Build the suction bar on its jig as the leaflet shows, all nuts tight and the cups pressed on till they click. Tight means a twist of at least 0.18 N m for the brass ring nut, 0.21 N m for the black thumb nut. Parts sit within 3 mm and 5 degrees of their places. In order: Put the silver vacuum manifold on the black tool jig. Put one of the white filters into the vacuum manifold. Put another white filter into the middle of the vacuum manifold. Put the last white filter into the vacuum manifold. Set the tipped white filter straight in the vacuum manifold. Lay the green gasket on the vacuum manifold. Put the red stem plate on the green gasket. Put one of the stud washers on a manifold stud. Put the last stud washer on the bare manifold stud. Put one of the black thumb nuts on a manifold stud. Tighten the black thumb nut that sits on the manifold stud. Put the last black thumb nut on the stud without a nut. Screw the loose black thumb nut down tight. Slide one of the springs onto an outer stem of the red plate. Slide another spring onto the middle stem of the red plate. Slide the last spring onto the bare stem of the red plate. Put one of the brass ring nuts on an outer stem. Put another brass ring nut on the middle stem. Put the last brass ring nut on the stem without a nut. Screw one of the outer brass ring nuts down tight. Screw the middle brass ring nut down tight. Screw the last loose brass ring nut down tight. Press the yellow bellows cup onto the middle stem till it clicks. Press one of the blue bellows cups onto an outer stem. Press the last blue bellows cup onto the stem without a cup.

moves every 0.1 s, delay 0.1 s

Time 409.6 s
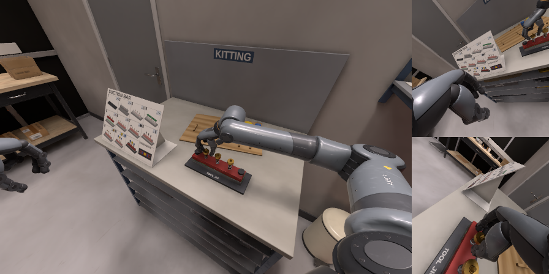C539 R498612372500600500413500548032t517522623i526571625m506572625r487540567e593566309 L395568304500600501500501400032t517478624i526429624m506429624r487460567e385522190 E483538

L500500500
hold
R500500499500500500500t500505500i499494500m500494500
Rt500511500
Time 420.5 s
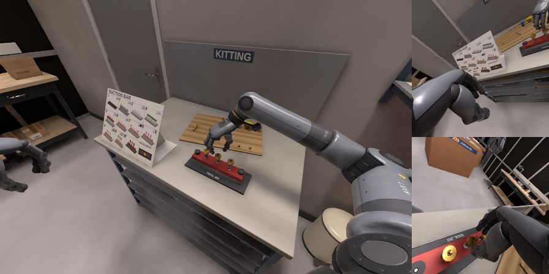C539 R511602364499600500401499487034t516521624i526572625m506573624r487540567e595568307 L396568304500600501500501400032t517478624i526429624m506429624r487460567e385522190 E483538

R500500499500500500500
hold
R500500500
hold
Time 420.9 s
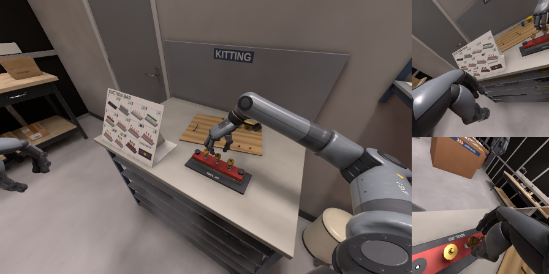C539 R511602363499600500401499485034t516521624i526572625m506573624r487540567e595568307 L396568304500600501500501400032t517478624i526429624m506429624r487460567e385522190 E483538

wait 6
R499505499
R499512499
R499517499
R500518500t500501500i500499500m500498500
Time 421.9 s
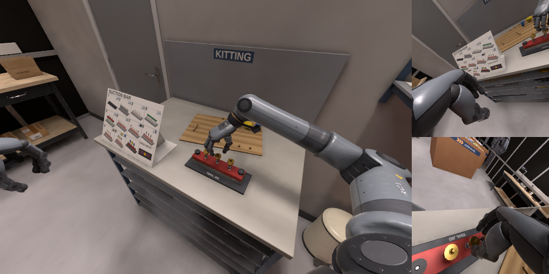C539 R510605363499600500401499485034t516521624i526572625m506573624r487540567e595569307 L396568304500600501500501400032t517478624i526429624m506429624r487460567e385522190 E483538

R500512500500498500500t501504500i500497500
R499504500500493500500t500501500i500499500
R499500500500478500500
R501500500500462500500
